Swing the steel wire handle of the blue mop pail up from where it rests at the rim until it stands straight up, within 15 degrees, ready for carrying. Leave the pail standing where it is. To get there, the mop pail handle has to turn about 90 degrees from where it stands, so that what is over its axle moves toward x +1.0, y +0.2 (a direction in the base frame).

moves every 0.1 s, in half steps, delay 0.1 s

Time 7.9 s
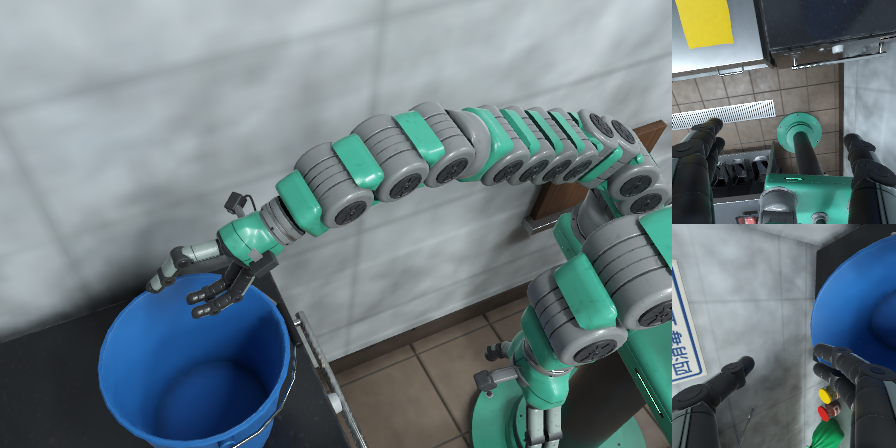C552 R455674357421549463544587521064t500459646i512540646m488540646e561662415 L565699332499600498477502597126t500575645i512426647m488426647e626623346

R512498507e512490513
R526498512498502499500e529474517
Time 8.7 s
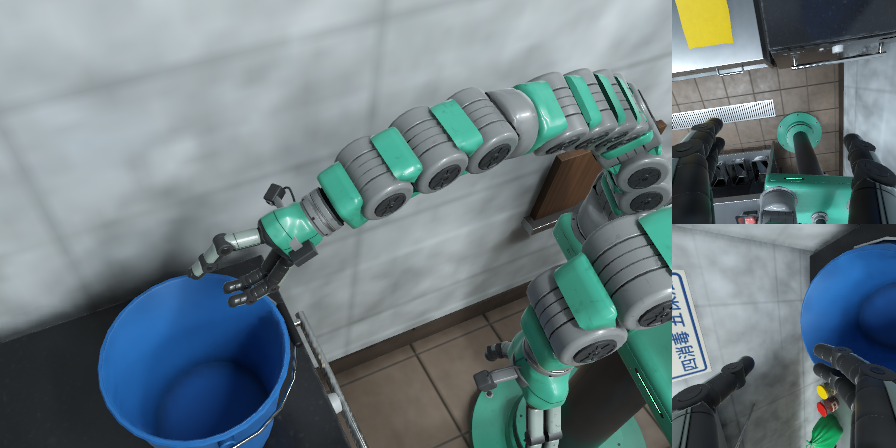C552 R468675362420548464544588518064t500459646i512540646m488540646e579649417 L565699332499600498477502597126t500575645i512426647m488426647e626623346

R536502519500504500500
R536506519499504498500e544468501
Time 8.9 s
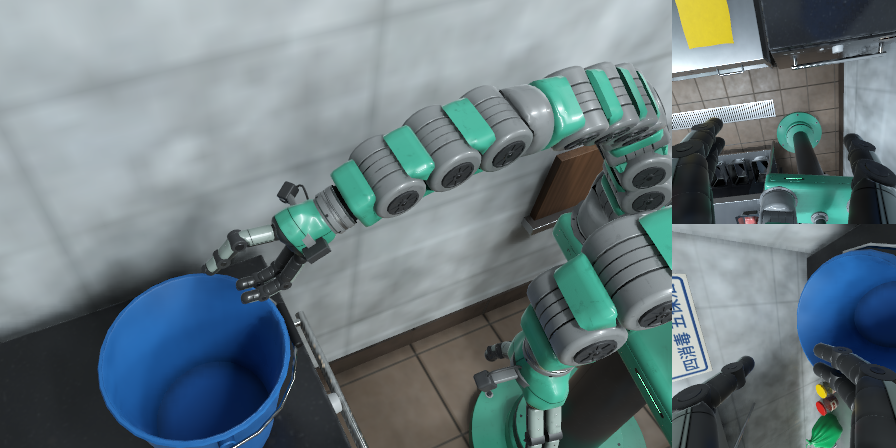C552 R472675364419547464544588517064t500459646i512540646m488540646e585646417 L565699332499600498477502597126t500575645i512426647m488426647e626623346

R536506517e540468504
R548516518499504498500
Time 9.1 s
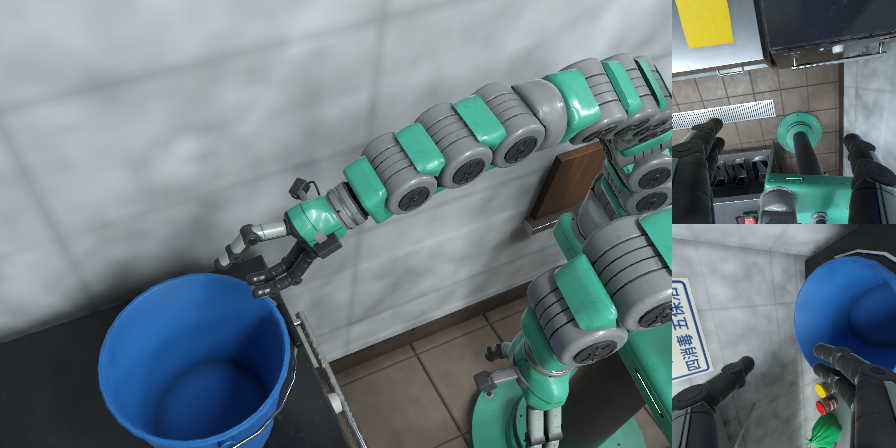C552 R476676366419547465544588516064t500459646i512540646m488540646e590642417 L565699332499600498477502597126t500575645i512426647m488426647e626623346

R564522533498508499500
R580534543496510499500
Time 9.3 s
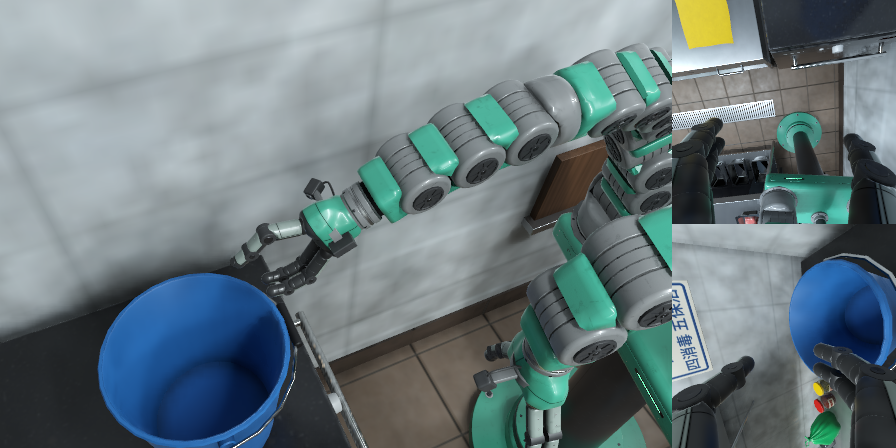C552 R481678369418546465544589514064t500459646i512540646m488540646e594639418 L565699332499600498477502597126t500575645i512426647m488426647e626623346

R578554545496512499500 L500500500
R569572542496514499500e566504499
